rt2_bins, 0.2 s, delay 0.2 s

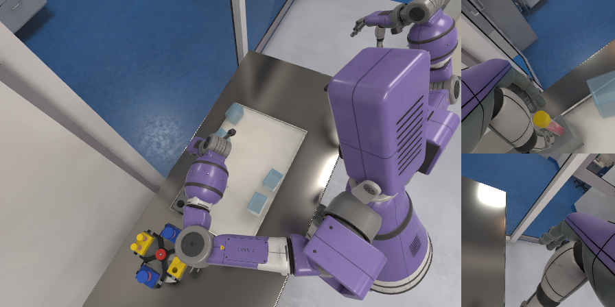R 323 -517 283, 0 0 -100, 96 -27 0, 96, tips 15 -12 123, 21 106 124, 4 106 125, -12 107 122. L 564 135 124, 0 0 -100, -99 -13 0, 35, tips 15 -22 125, 24 -71 126, 7 -72 126, -10 -40 66. Base. Camera 150 319 1030, 34 -25 -91, -76 -64 -11

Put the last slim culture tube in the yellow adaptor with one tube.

0 128 128 128 128 128 128 0 128 128 128 128 128 128 128 128 128 128 128 128 128 128 128 128 128 128 211 128 126 128 128 132 128 128 132 128 128 128 128 128 128 128
